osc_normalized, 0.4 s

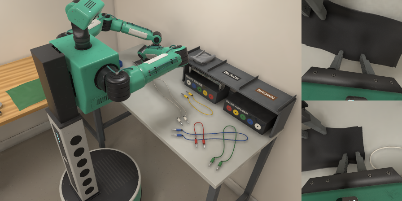R 589 121 859, 36 0 -93, -2 -100 -1, 23. L 678 215 855, -9 -1 -100, 0 100 -1, 47. Base. Camera -406 -1060 1891, 49 59 -64, 77 -64 0

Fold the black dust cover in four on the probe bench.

[-0.150, 0.005, 0.017, 0.000, 0.000, 0.000, 0.59, -0.003, 0.002, 0.000, 0.009, -0.002, 0.002, 0.08, 0.000, 0.000, 0.000]
